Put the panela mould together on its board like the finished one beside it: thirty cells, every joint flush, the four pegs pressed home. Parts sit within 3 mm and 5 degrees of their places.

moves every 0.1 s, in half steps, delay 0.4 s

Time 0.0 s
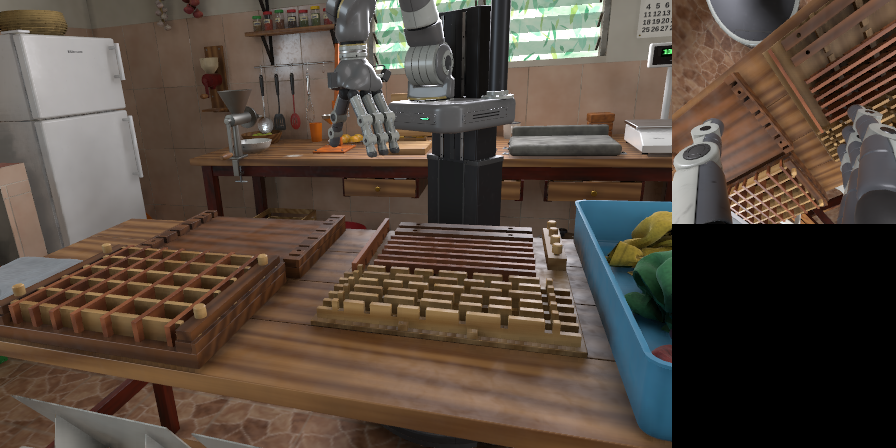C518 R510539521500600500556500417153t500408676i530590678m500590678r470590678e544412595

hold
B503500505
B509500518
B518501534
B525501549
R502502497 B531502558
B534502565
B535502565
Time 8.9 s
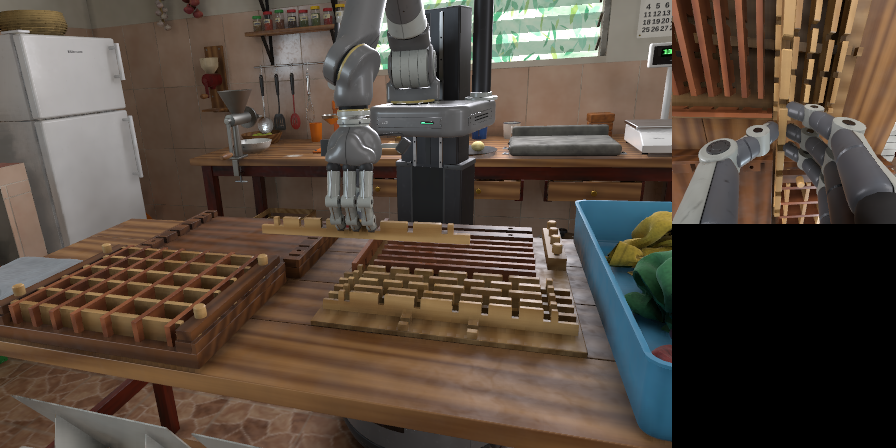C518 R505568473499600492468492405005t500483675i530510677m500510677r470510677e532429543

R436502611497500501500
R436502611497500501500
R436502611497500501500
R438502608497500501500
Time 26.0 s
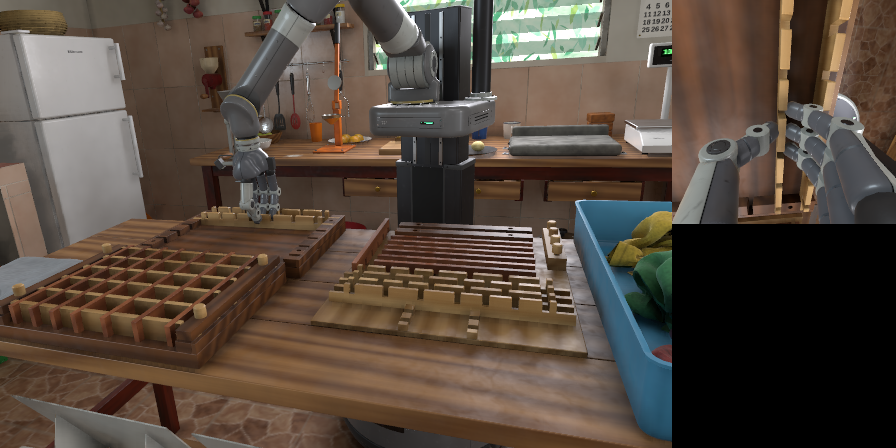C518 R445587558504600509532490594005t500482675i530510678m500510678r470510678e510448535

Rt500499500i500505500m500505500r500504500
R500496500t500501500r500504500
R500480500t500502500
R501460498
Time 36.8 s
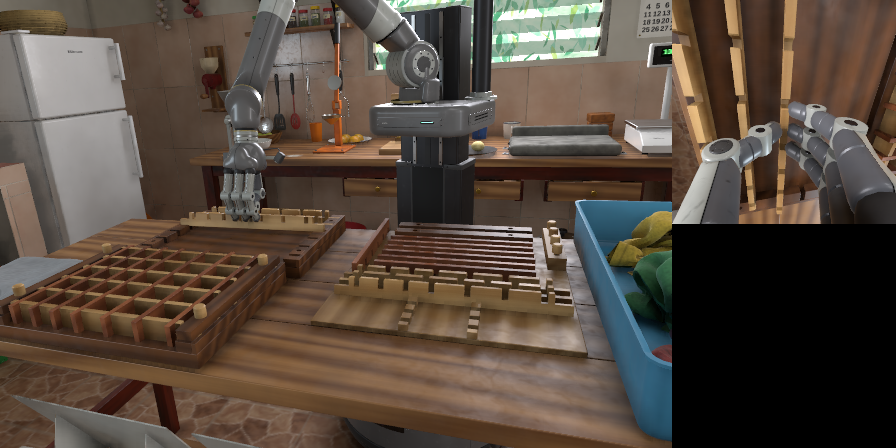C518 R440583546494598481467480408004t500486675i530513678m500513678r470513678e490430580

R502510489518500495500
R502516487519500494500
R502518489516500494500
R503512492
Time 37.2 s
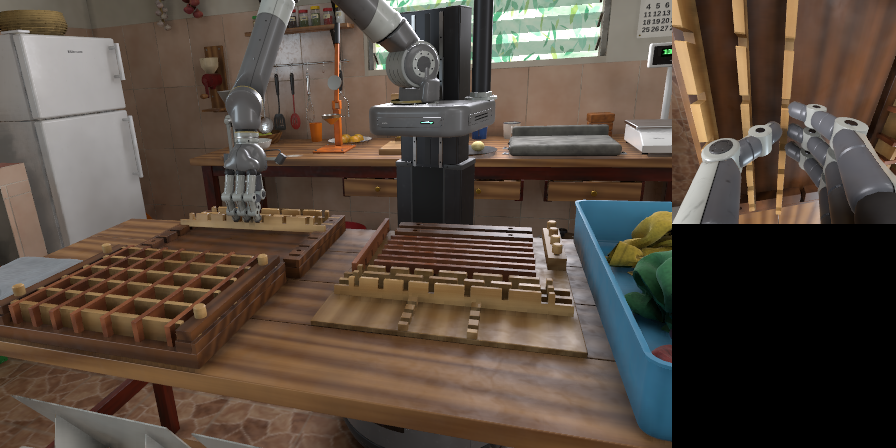C518 R440584547495598483469482406005t500485675i530513678m500513678r470513678e490431579

hold
hold
R504502498t500509496i500493497m500493497r500493497
Rt500499500i500499500m500499500r500499500
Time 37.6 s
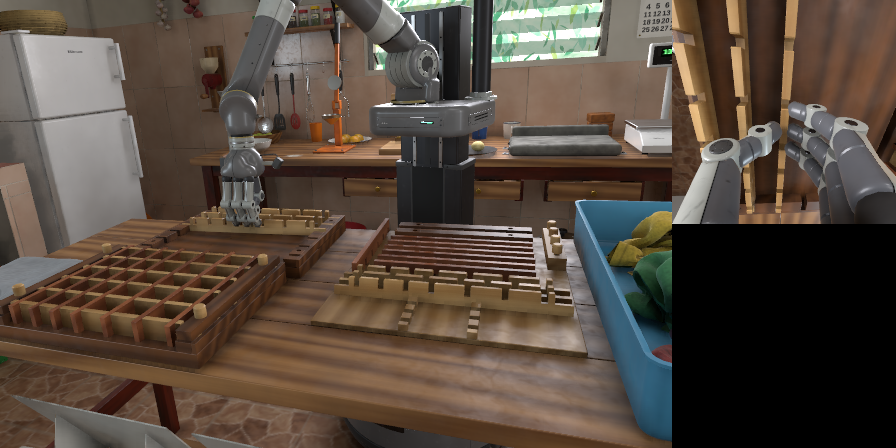C518 R440586545499600495469495405004t500485675i530513678m500513678r470512678e492435567

Rt500499500i500502500m500502500r500501500
Rt500498500i500503500m500503500r500503500
Rt500498500m500503500
Ri500502500
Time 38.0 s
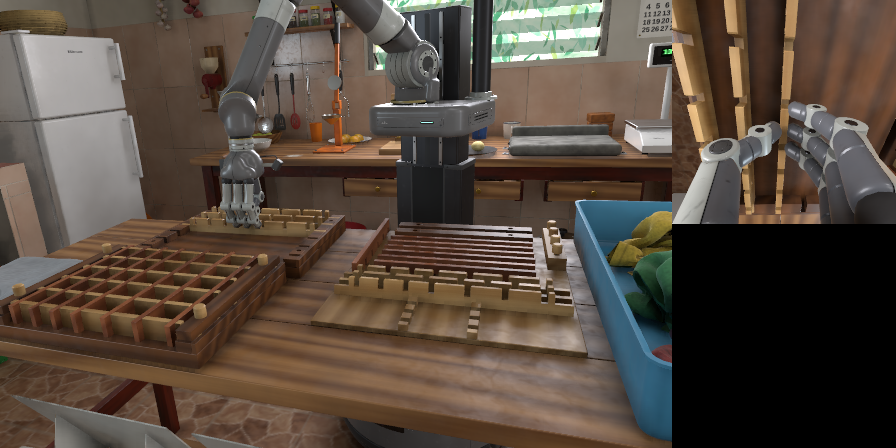C518 R440587545499600496469496405005t500485675i530513678m500513678r470513678e493435566

Rr500501500
Rm500502500r500502500
R500488500t500499500i500501500r500502500
R500468500i500501500r500502500
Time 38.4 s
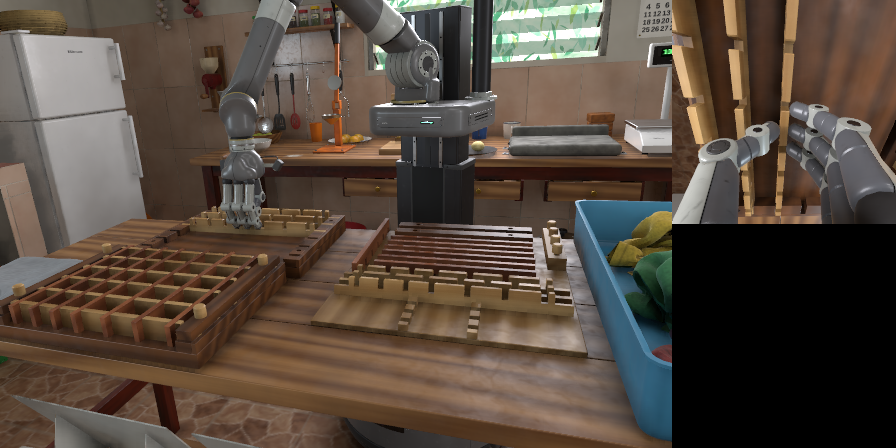C518 R440587545499600496469496405011t500482675i530516678m500516678r470515678e493435565

R507452493t500499501
R522444479
R543454455
R570476429503500499500
R586492413
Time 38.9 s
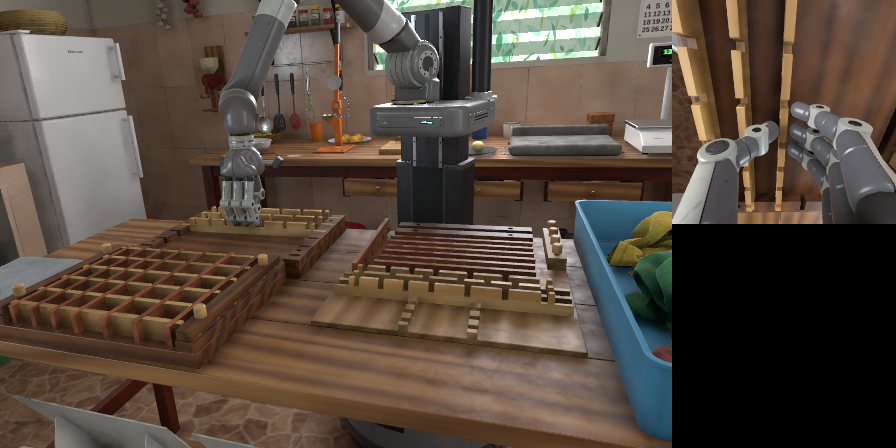C518 R440584545499600496469496405014t500481675i530517678m500518678r470517678e494433566

R589496409
R589496409
R591496410501502498500e562500453
R591496410
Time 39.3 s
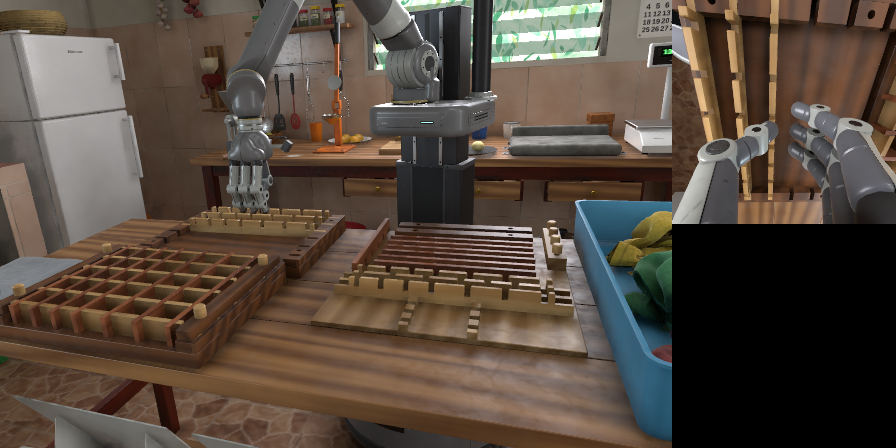C518 R450574535499600496469496405015t500480676i530518678m500518678r470518678e505427563

R589498409
R588498410
R589498409
R591500410501500498500
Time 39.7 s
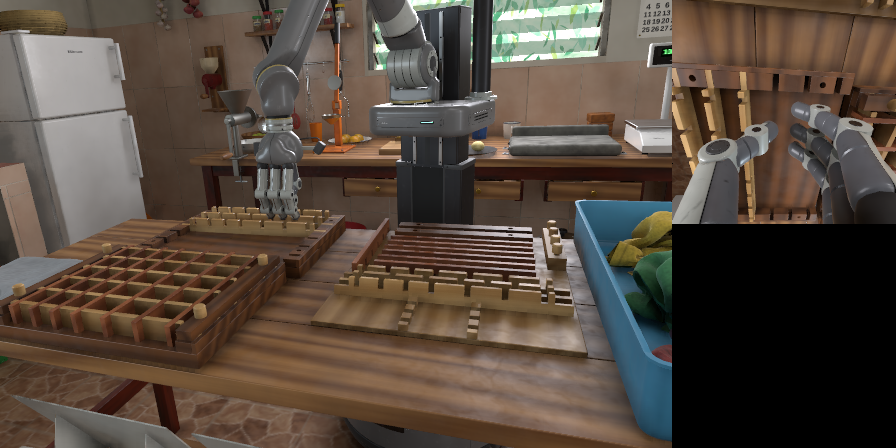C518 R470574515499600497468497405015t500480676i530518678m500518678r470518678e518426553

R591500410
R589502409
R589502409500500500500
R589504409
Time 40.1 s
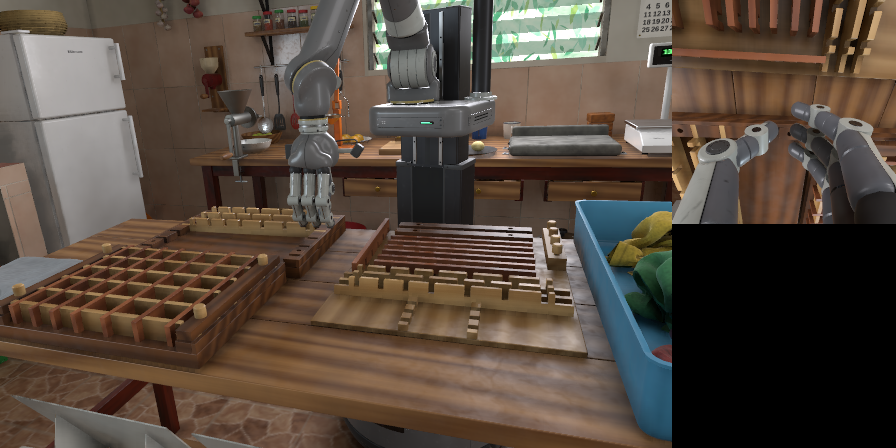C518 R490573495499600498468498405015t500480676i530518678m500518678r470518678e530427545

R589504409e554536460
R590504411
R590504411500500500500
R583510414
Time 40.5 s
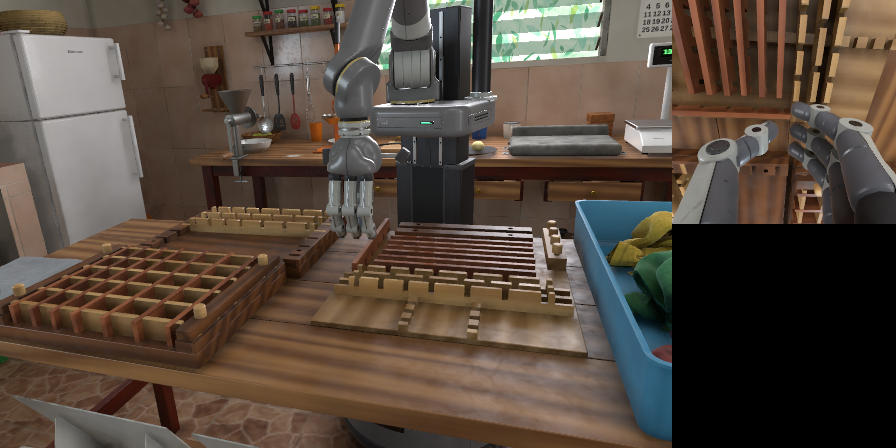C518 R510573475500600499468499405015t500480676i530518678m500518678r470518678e542432536

R576524421
R556538444
R528546473498500499500
R507538493
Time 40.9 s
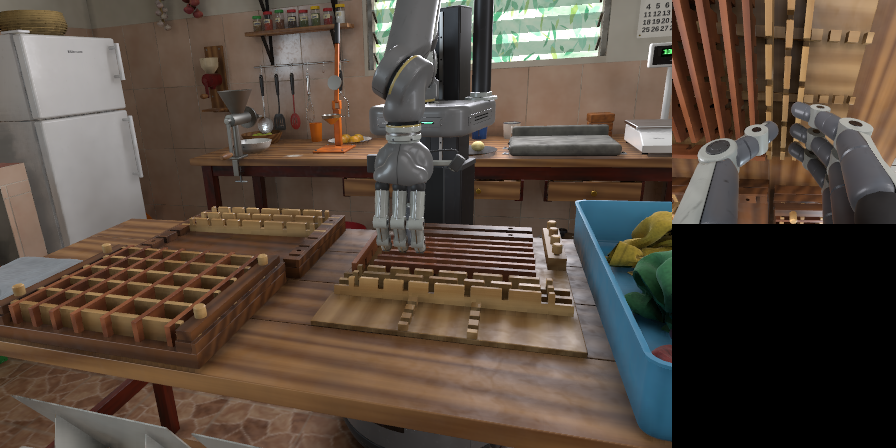C518 R530574455499600500468500405015t500480676i530518678m500518678r470518678e553441527

R498518499
hold
hold
R499500502
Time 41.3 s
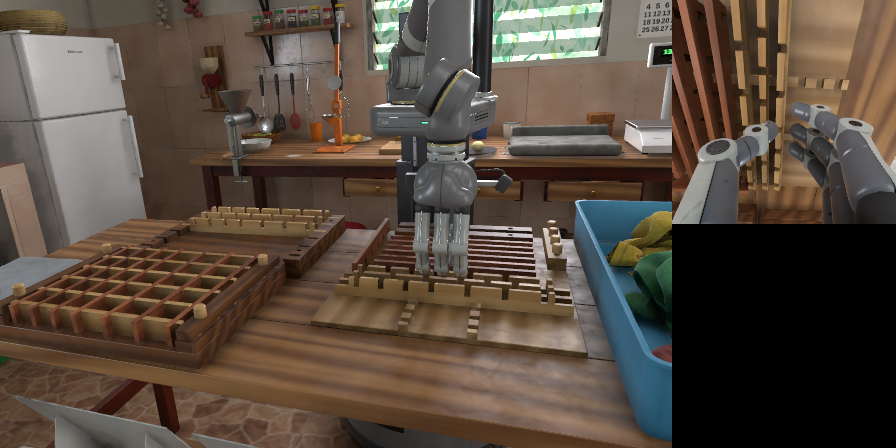C518 R543582443499600501467500405015t500480676i530518678m500518678r470518678e559453520

hold
R499502502
R501514503
R501526503
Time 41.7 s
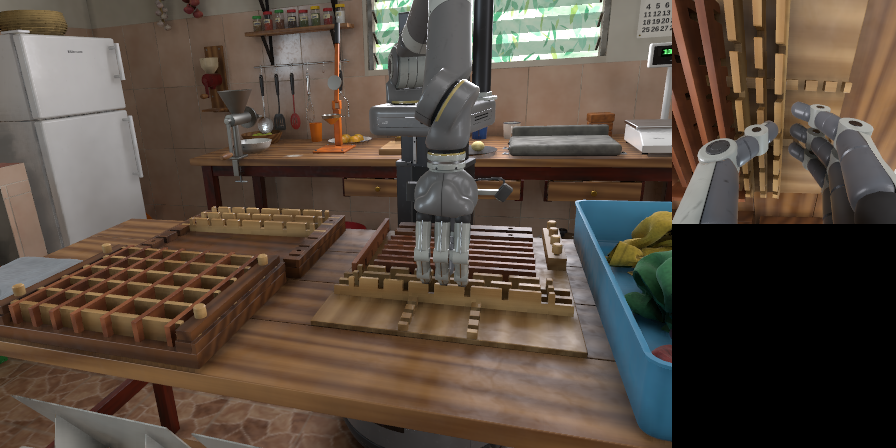C518 R543584443500600500467500405015t500480676i530518678m500518678r470518678e559454519

R500526500
R498518496
R498514499
R499514502t500499500
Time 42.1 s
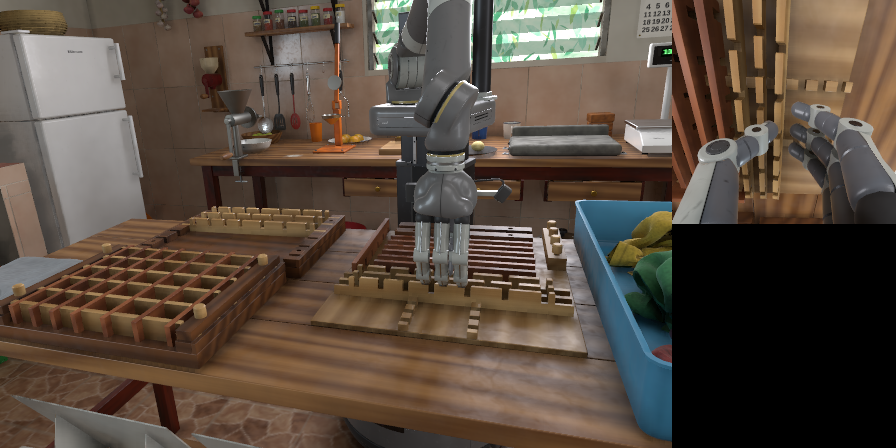C518 R543585443500600500468500405015t500480676i530518678m500518678r470518678e559455519

hold
R500502500
hold
hold
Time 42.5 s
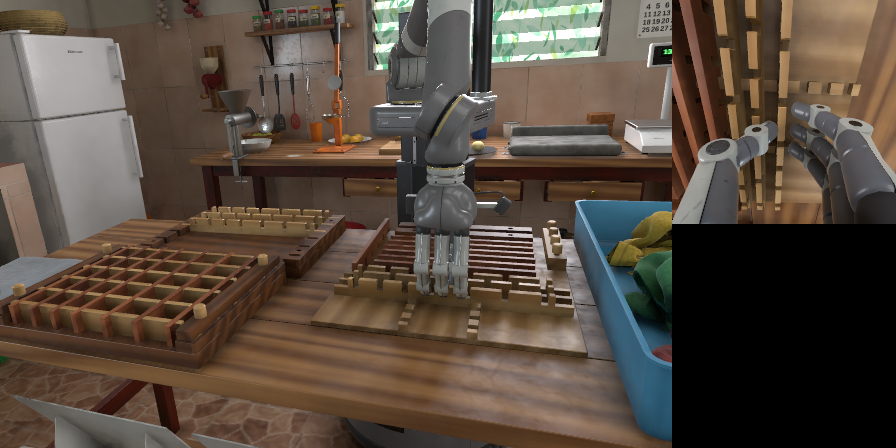C518 R543590443500600500467500405015t500480676i530518678m500518678r470518678e558458517

Rt500500499i500495500m500495500r500495500
Rt500501500
Rt500500501i500495500m500494500r500495500
Rt500499501i500495500m500494500r500495500
Rt500499500i500495500m500494500r500495500
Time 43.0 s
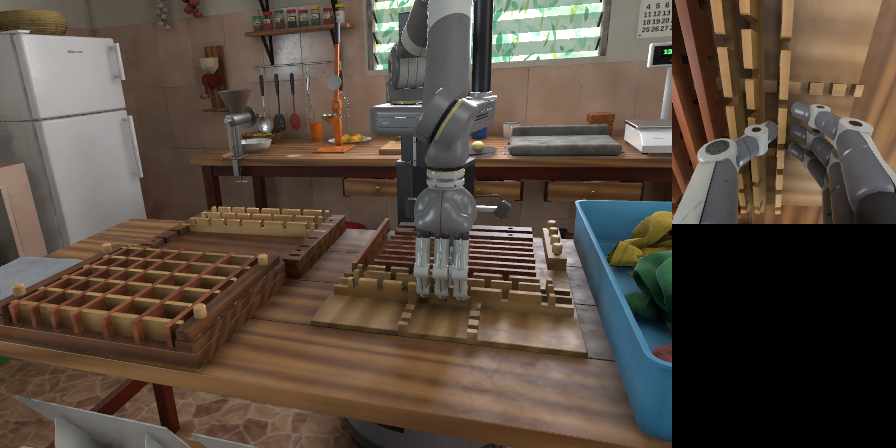C518 R543591443500600500467500405015t500480676i530517678m500518678r470518678e558459517

Ri500495500m500494500r500495500
Rt500506498i500499499m500498499r500498499
Rt500515494i500495497m500495496r500495497
R499490502t500524490i500491496m500490495r500491496
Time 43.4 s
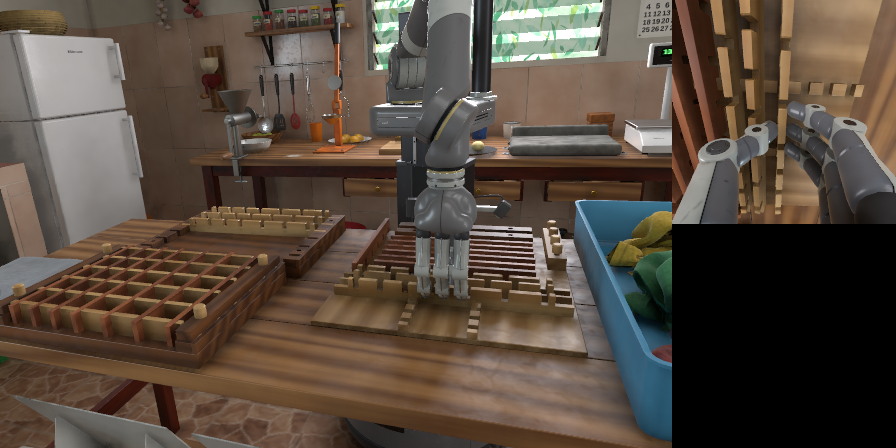C518 R543591443500600500467500405008t500480676i530512678m500511679r470512678e558458517

R500470500t500524489i500489495m500488494r500489495
R500450500
R500440500i500488495m500487495r500488495
R492430504
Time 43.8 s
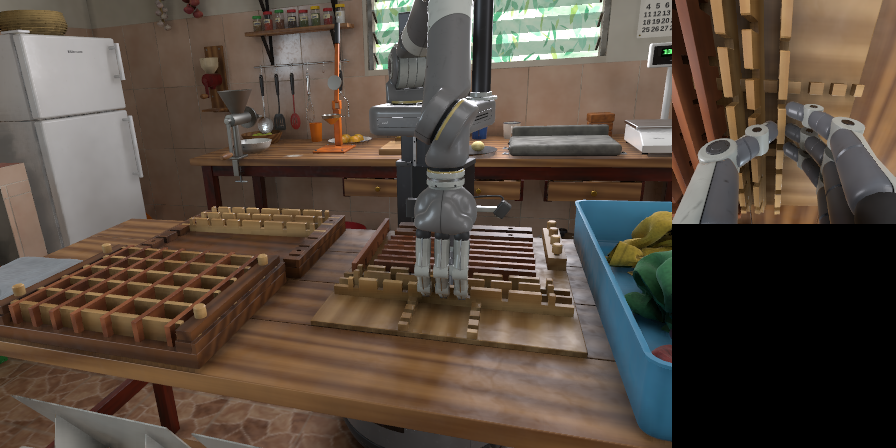C518 R543591443500600500467500405006t500482676i530510678m500510678r470510678e558459517

R480420518
R456432540500500500500
R428464562497500501500e474444541
R408488578496500502500
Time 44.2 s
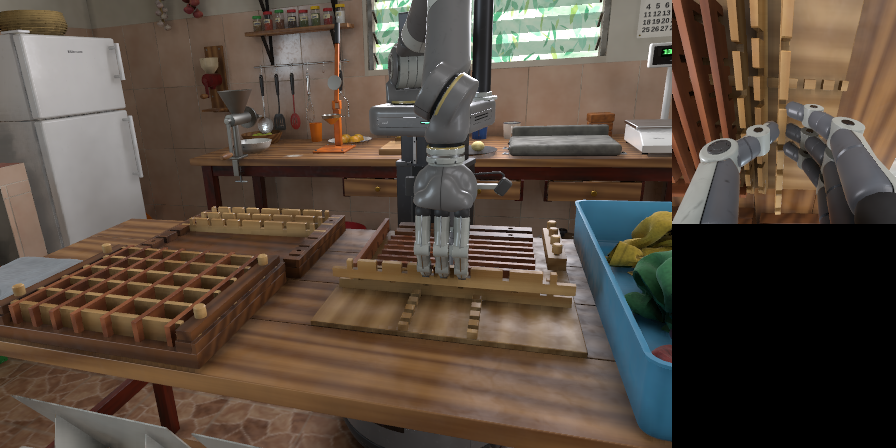C518 R543580443500600499467499405004t500483675i530510678m500510678r470510678e559453520

R406494581496500502500
R406494581496500499500
R406496581496500499500
R403496581496500502500
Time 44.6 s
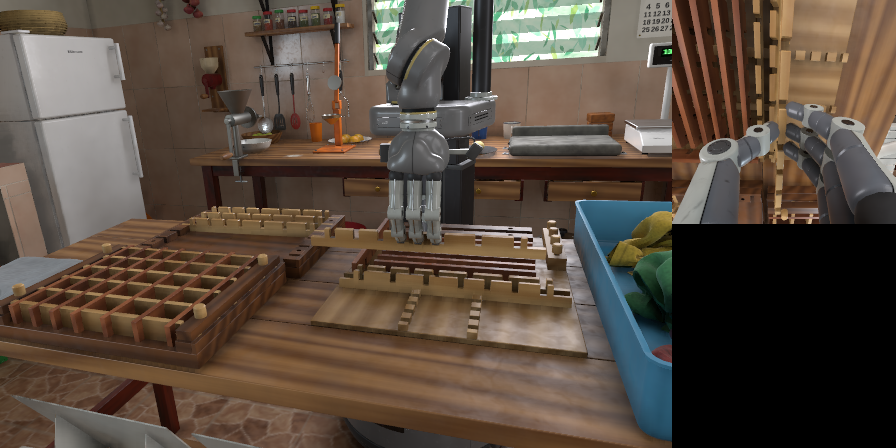C518 R530569453499600497468497405004t500483675i530510678m500510678r470510678e555440528

R406496581496500502500
R407498582496500502500
R406500581
R406500581497500501500
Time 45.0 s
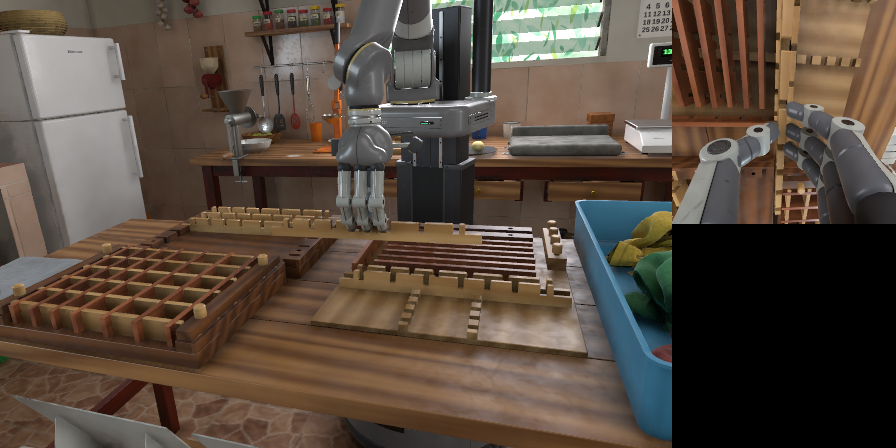C518 R509568471499600493468493406004t500483675i530510678m500510678r470510678e544431538

R406500581494500501500
R405500582e447490541
R405502582496500502500e448496540
R407502579494500501500e443498544
